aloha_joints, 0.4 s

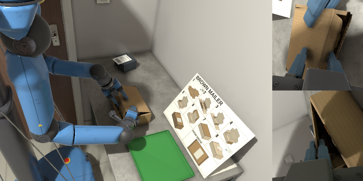R joints 5 -10 84 79 -61 3, 462 -57 906, 50 82 -28, -31 -13 -94, 9. L joints -36 -12 110 -12 -68 -50, 425 17 912, 52 -14 -84, -85 -9 -52, 48. Torso joints 788. Base. Camera 135 -760 1726, 32 68 -66, 93 -35 9
[-0.633, -0.201, 1.923, -0.214, -1.191, -0.864, 0.51, 0.088, -0.167, 1.473, 1.386, -1.071, 0.052, 0.09, 0.788, 0.000, 0.000, 0.000]

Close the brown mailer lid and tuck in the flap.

[-0.628, -0.197, 1.921, -0.209, -1.190, -0.869, 0.49, 0.083, -0.167, 1.488, 1.344, -1.071, 0.079, 0.26, 0.787, 0.000, 0.000, 0.000]
